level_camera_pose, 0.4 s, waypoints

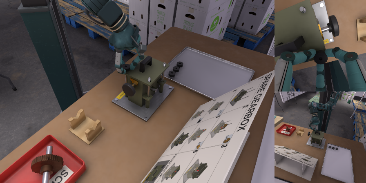R -37 412 538, 0 100 0, -99 0 -11, 23, tips 0 -20 150, 18 10 150, -17 10 151. Base. Camera 571, 1 70 71, 100 -1 0
R491603385500600500401500489023t500500500i500500500m500500500 B500500500

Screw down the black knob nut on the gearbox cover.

R491603384500600500404500529031t500535475i458475460m542476459
